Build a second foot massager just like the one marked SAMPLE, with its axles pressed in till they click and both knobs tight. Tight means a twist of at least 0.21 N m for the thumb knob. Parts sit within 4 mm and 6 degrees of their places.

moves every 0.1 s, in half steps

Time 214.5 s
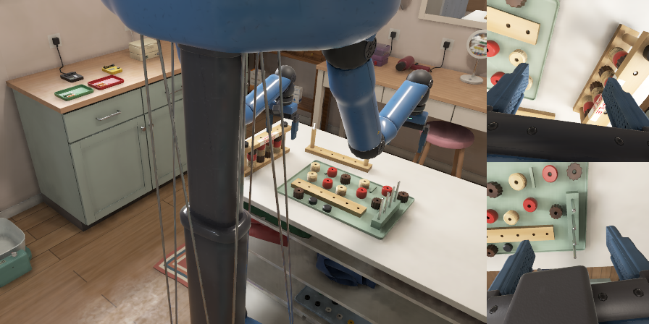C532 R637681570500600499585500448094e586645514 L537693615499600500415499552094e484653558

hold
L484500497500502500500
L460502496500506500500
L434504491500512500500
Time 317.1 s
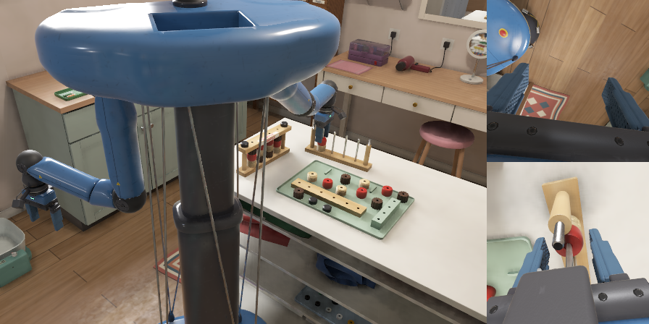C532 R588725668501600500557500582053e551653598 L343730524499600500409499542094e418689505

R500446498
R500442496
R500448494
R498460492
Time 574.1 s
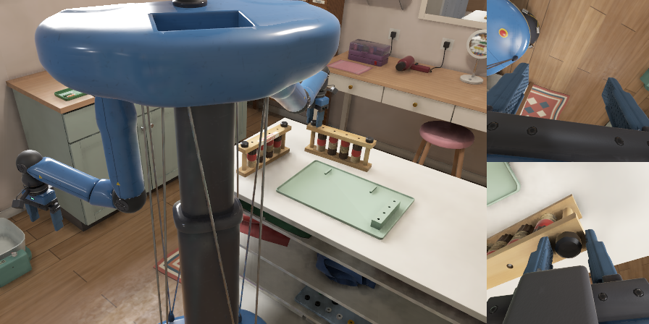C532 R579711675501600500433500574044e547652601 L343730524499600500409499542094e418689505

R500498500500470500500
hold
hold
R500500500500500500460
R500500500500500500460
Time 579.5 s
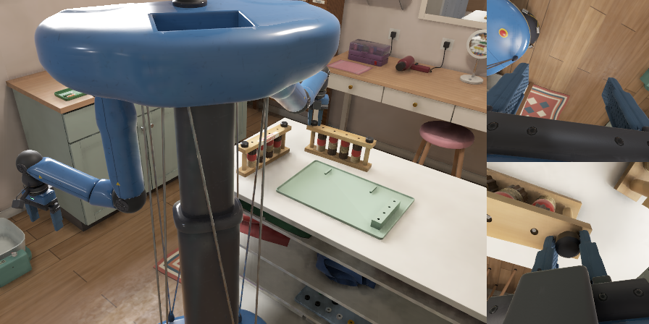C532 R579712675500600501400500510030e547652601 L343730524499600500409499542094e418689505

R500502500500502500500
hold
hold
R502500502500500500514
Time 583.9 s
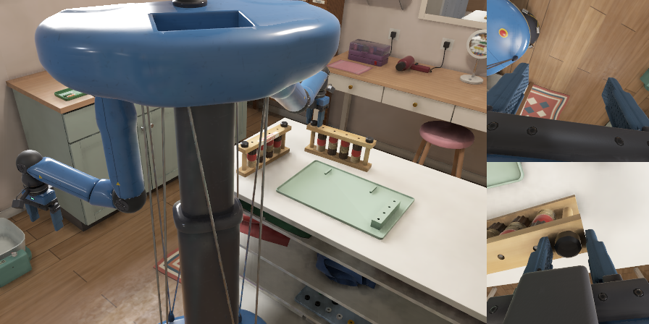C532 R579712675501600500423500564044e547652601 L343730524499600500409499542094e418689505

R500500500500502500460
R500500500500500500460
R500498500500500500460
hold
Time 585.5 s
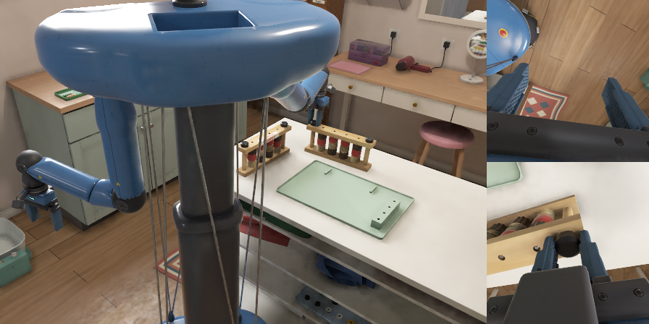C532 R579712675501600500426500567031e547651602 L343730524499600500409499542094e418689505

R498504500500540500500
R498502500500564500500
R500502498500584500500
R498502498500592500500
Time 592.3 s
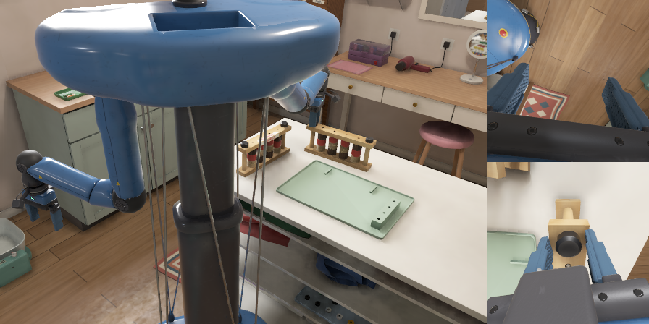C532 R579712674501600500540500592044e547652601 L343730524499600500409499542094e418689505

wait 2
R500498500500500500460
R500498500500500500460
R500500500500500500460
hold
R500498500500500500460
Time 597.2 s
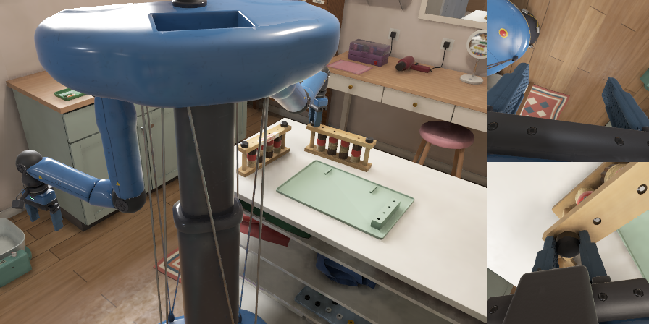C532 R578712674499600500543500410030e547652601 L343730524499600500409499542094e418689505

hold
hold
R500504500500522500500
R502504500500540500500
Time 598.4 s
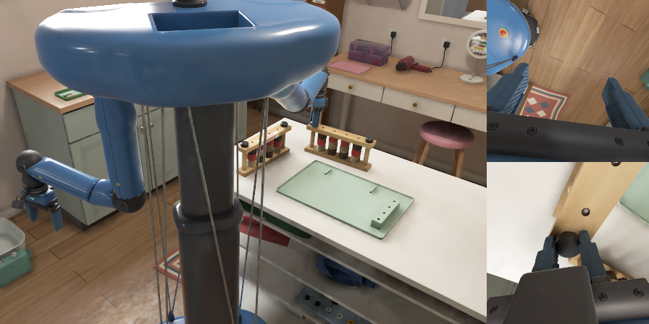C532 R578712674499600500504500400030e547652601 L343730524499600500409499542094e418689505

R502504500500510500500
R502504500500516500500
R500504500500514500500
hold
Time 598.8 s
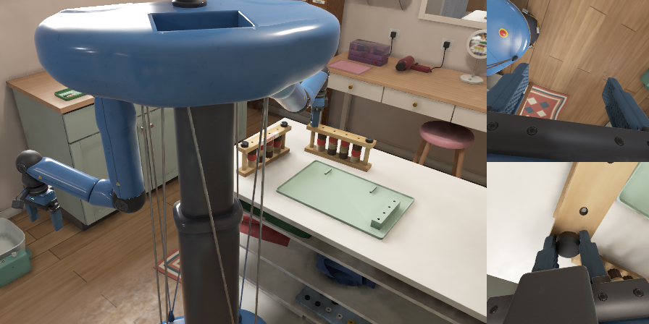C532 R578712675499600500497500400030e547652601 L342730524499600500409499542094e418689505

hold
R500504500500518500500
R500504500500532500500
R500504500500526500500
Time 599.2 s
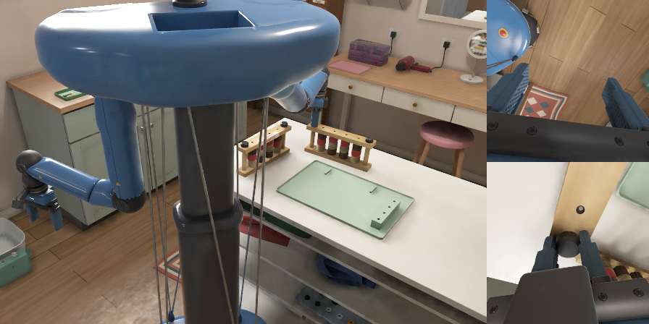C532 R578712675499600500486500401031e547652601 L342730524499600500409499542094e418689505

hold
hold
R502504500500502500540
R502504500500502500540
R502504500500502500540
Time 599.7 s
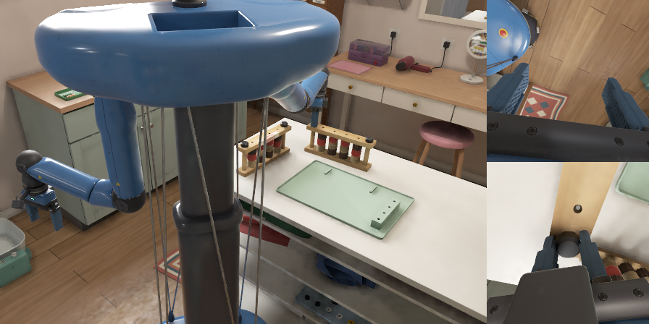C532 R578712675499600500482500402030e547652601 L342730523499600500409499542094e418689505

R502504500500502500540
R500500500500502500537
hold
hold
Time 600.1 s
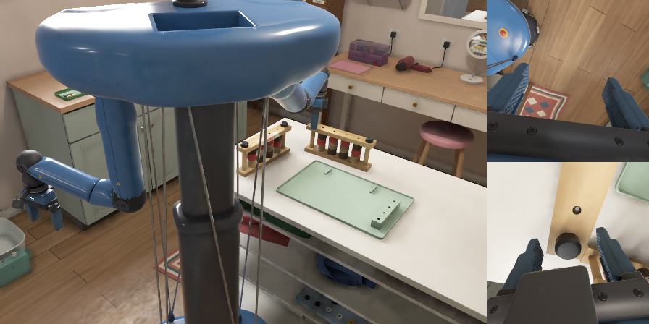C532 R578712674499600500481500402070e547652601 L343730524499600500409499542094e418689505

hold
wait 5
R500500500
hold
R500494500
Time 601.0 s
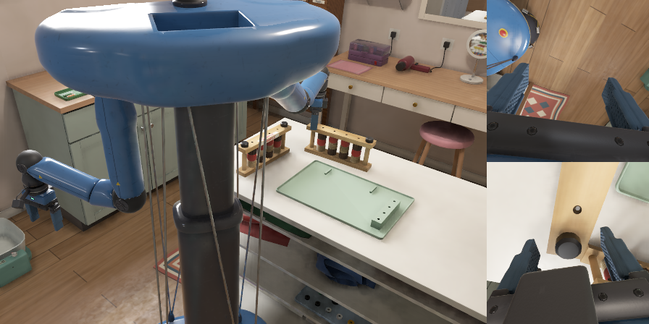C532 R578712675499600500481500402080e547652601 L343730524499600500409499542094e418689505

R500488500
R502480500
R502476498
R500476492
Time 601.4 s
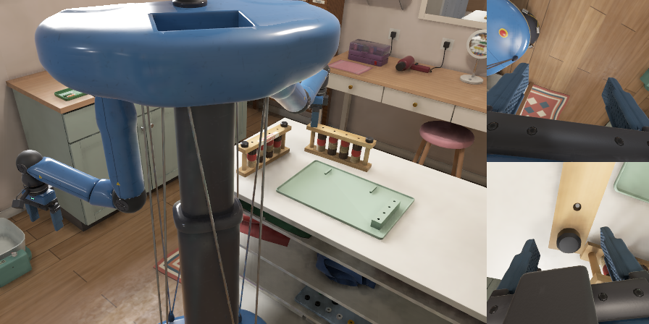C532 R578709675499600500481500402080e547652601 L343730524499600500409499542094e418689505

R501482482
R499490468
R500498456
R500506444
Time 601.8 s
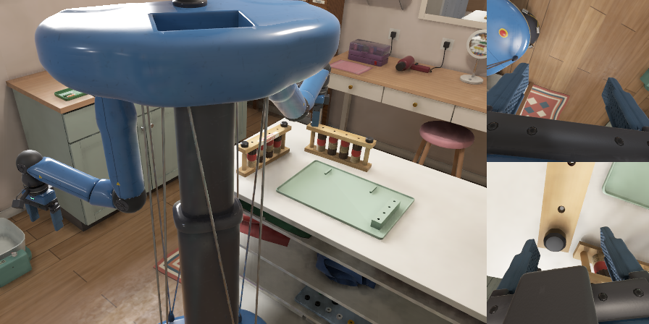C532 R578706668499600500481500402080e546658596 L343730524499600500409499542094e418689505

R501510432
R505516422
R510520418
R508524418
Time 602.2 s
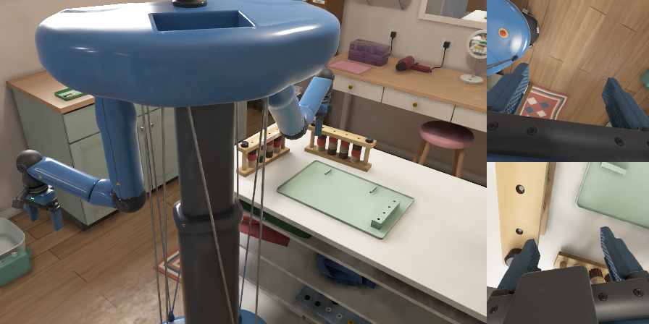C532 R579709652499600501481501402080e543670583 L343730524499600500409499542094e418689505

R506528420
R504532420
R502534420
R501530426
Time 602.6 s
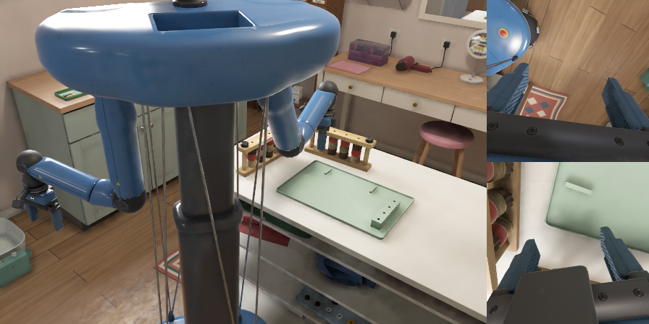C532 R580716634499600501481500402080e539679569 L343730524499600500409499542094e418689505

R503526436
R502524448
R502520460
R503514472
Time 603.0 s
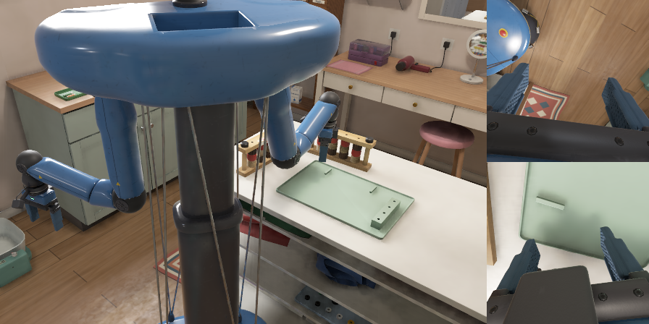C532 R581721622499600500481500402080e536683559 L343730524499600500409499542094e418689505

R503510482
hold
R500502498
hold
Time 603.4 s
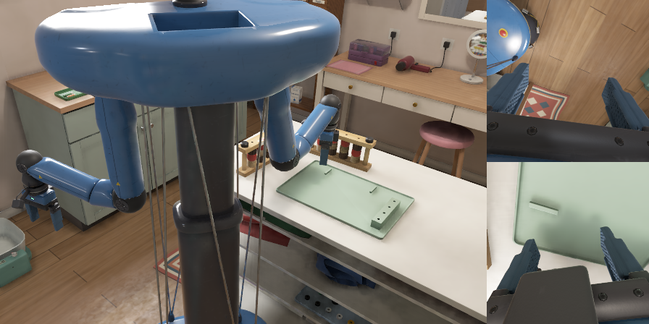C532 R581723620499600500481500402080e535684558 L343730524499600500409499542094e418689505

hold
hold
hold
hold
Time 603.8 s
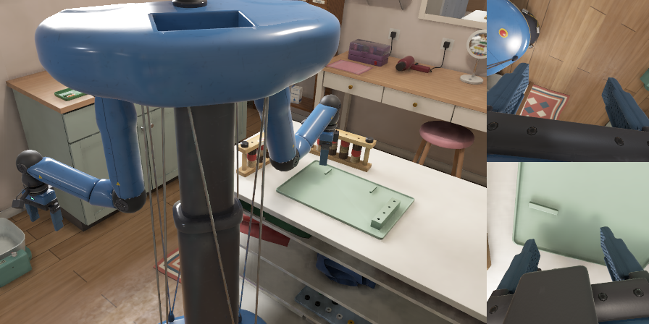C532 R581723619499600500481500402080e535684558 L343730524499600500409499542094e418689505

hold
hold
hold
hold
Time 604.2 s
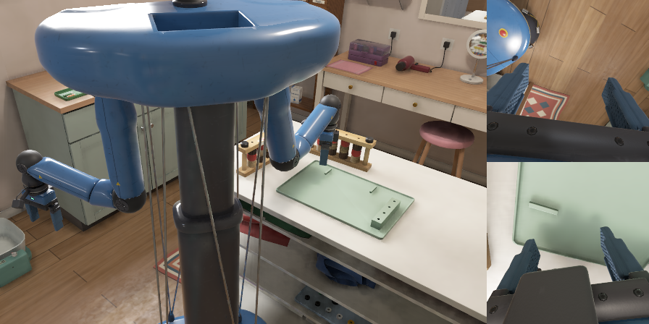C532 R581723619499600500481500402080e535684558 L343730524499600500409499542094e418689505

done
